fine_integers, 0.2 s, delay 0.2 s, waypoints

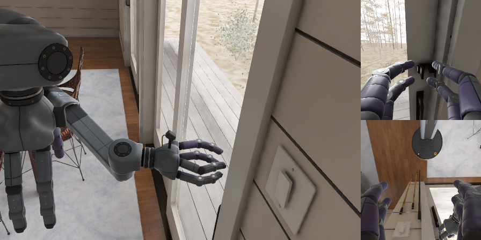R 425 -137 1419, 0 1 -100, -1 100 1, 151, tips 22 -87 176, 22 87 176, -22 87 176, -22 -87 176. L 843 28 1275, 98 -20 -4, -20 -98 0, 41, tips 22 35 176, 22 -24 176, -22 -24 176, -22 25 176. Camera 550 -587 1831, 23 81 -53, 97 -23 8
42462,-13747,141939,115,-31366,-107,15130,2211,-8746,17598,2211,8722,17606,-2211,8722,17606,-2211,-8725,17605,84265,2848,127546,21589,-2106,20727,4073,2211,3546,17637,2211,-2446,17636,-2211,-2446,17636,-2211,2499,17637

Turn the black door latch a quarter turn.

42457,-13761,141916,80,-31380,-78,15130,2211,-8739,17601,2211,8718,17607,-2211,8718,17607,-2211,-8718,17607,84783,2455,127417,21608,-2066,20751,1555,2211,2066,17338,2211,-956,17231,-2211,-956,17231,-2211,916,17232
